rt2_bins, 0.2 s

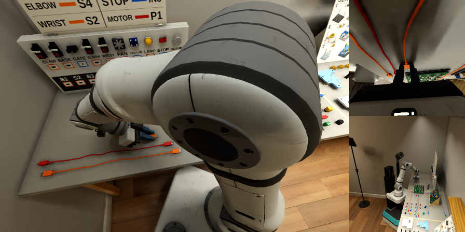R 181 342 16, 32 -53 -79, 86 51 1, 15. Base. Head 21 56. Camera -10 175 498, 52 20 -83, 36 -93 0

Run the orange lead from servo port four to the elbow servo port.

0 128 128 128 128 128 128 255 128 128 128 128 128
